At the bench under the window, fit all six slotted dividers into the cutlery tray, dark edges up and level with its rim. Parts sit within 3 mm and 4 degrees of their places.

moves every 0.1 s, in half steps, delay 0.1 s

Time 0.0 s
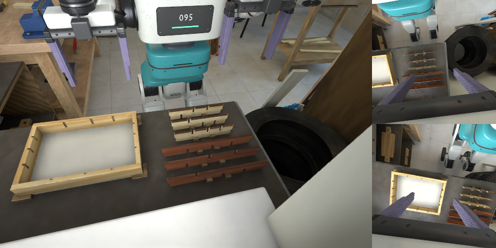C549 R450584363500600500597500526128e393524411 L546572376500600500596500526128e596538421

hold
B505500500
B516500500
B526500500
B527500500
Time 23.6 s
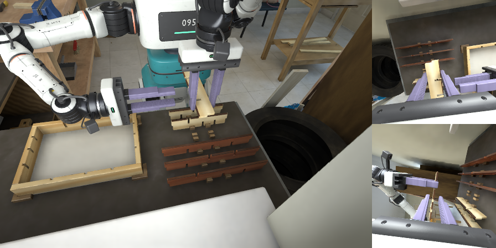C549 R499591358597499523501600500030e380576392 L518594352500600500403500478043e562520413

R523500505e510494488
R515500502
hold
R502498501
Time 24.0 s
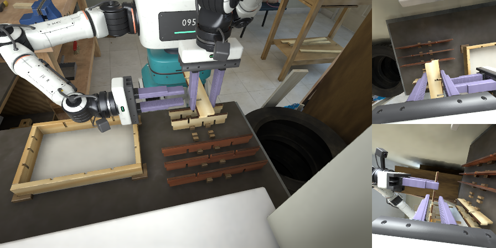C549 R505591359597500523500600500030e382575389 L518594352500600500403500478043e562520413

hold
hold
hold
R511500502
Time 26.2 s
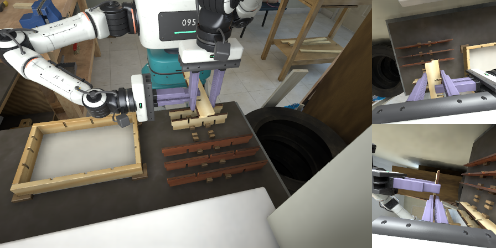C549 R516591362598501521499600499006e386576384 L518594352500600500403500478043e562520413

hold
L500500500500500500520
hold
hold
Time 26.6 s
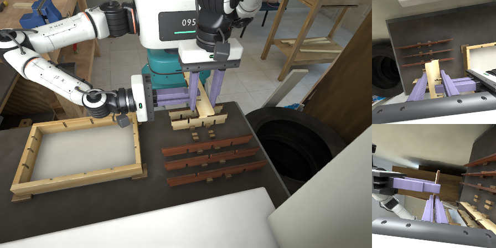C549 R516591362598501521499600499006e386576384 L518594352500600500403500478043e562520413

hold
hold
hold
L502476501
L503452502
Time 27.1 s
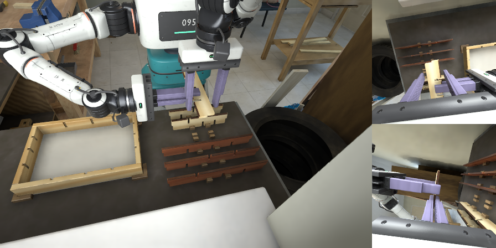C549 R516591362598501521499600499005e386576384 L518594352500600500403500478063e562520413

L507442504500506500500
R498500499499500502500 L515446507503516499500
R490506496497500508500 L526464512501532498500
R480512494496500517500 L537484516500544500500
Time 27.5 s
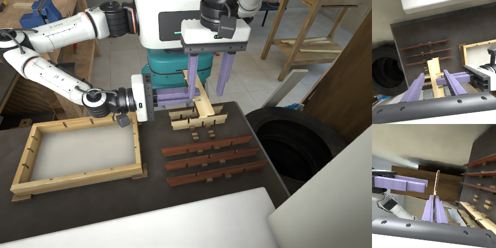C549 R516591362598502522499600499005e386576384 L519584353500600500402500481063e562518414

R460524489494500532500 L541494521500550500500
R440534483490498546500 L544496521500552500500
R430538479488498552500e485450524 L542496520500552500500
R429540478488500552500e489454521 L542496520501552498500
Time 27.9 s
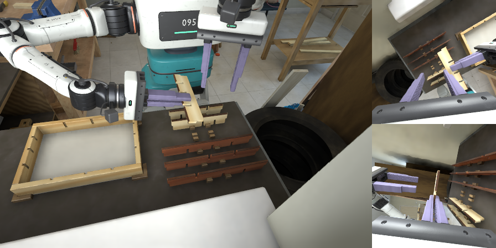C549 R507596360595524521477597493005e383569388 L528580357500600500402500519063e572517417

R427540480487500554500 L542494520503552499500
R424538478489500555500 L540494519502552501500e541502514
R424536478489500555500 L543496518500552500500
R423536479489498555500 L542494520500552500500
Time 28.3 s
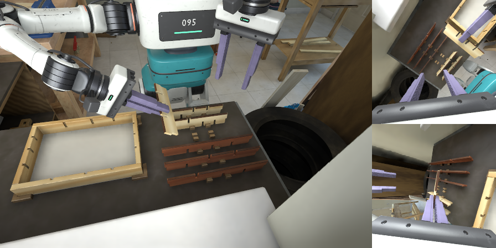C549 R491604355578560517442580486005e381561392 L537579361500600500417500556063e583517420

R421536478489500555500 L542494520501552498500
R421534478489500555500 L543494518501550498500
R420532480489498555500 L542494520500550500500
R419530479489498555500 L542494520500552500500
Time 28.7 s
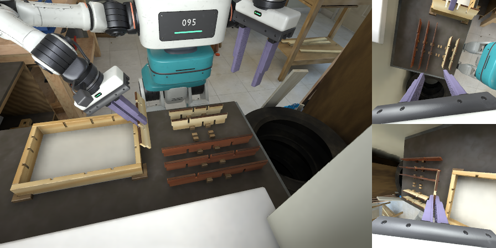C549 R474612350548587511415550481005e384554391 L546578365501600500445500583063e592519424

R420530477487500554500 L542496520501552498500e536510518
R421528478488500552500e525478483 L540496519501552498500e533510519
R440522486491498540500e519494481 L542494520500552500500e536514518
R465518492496498526500e511508486 L543494518500552500500e536518518
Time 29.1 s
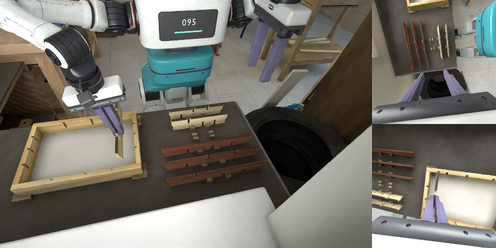C549 R459618346516599503404516478005e388548388 L554577369501600499477501597063e601522428

R483514496 L542494520501552498500e533518516
R496510500 L542494520501552498500e531518515
R500506500500500500500 L542494520502552501500e531518518
L542496520502550501500
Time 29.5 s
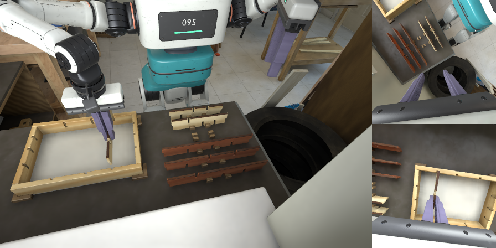C549 R452621344500600500403500477005e390549386 L565575373500600499521501598063e609526432

L542496520501552498500
L540496519501552498500
L540494519500552500500e523512524
L542494520500552500500e517502532
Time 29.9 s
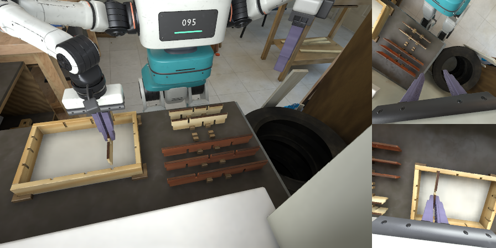C549 R452622344500600500403500477005e390549386 L574574378500600499557500582063e615531436

L542494520500552500500e517504530
L542494520501552498500e516506527
L542494520501552498500e515502529
L540494519500548500500e512500529
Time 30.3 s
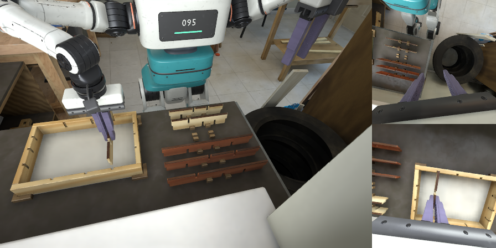C549 R452622344500600500403500477005e390550386 L582573381499600499582501558063e620532443

L529496514500536500500e508500524
L519498507501524498500e503498514
hold
L502500501498502499500
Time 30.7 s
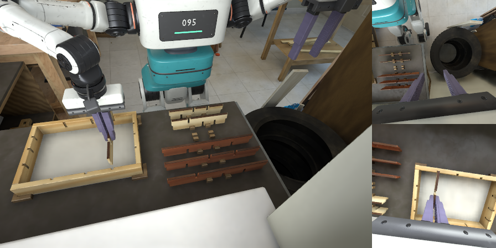C549 R452622344500600500403500477005e390550386 L590572385499600500596501528063e622532448

hold
L500500500500500500500
hold
hold
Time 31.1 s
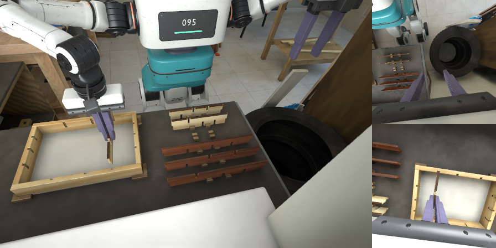C549 R452622344500600500403500477005e390549386 L590572385500600499596500527063e622532448

hold
R500502500497500501500
R501506498496500500500
R501508498
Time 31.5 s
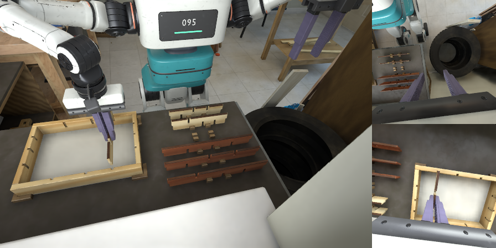C549 R452622344500600499403500477005e390550386 L590572385500600499596500527063e622532448

R498510499
R500512500
R500512500
R500510500
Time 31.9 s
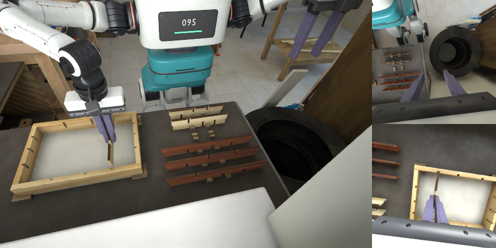C549 R452624344500600498403500477005e389550386 L590572385500600499596500527063e622532448

R500510500
R500510500
R500510500
R500510500
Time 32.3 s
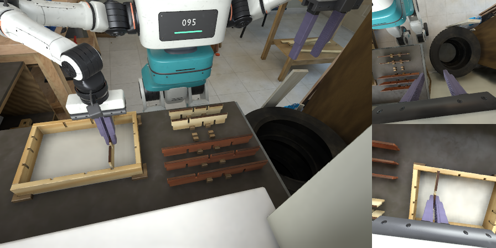C549 R452627344500600498403500477005e389551386 L590572385500600499596500527063e622532448

R500510500
R500510500
R500512500
R500512500
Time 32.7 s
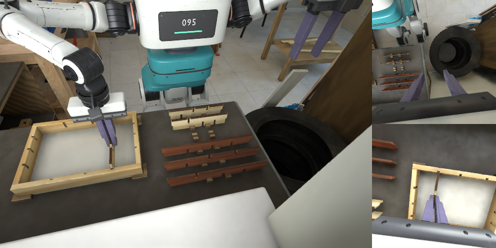C549 R452629344500600498403500477005e389552385 L590572385500600499596500527063e622532448

R500510500
R500510500
R500510500
R500510500
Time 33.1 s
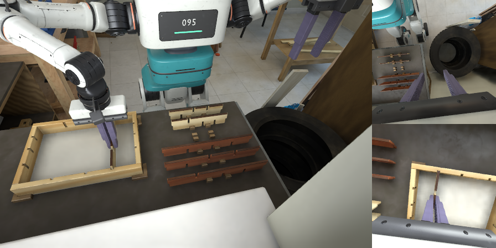C549 R452631344500600498403500477005e389553385 L590572385500600499596500527063e622532448

R500510500
R500510500
R500510500
R500512500
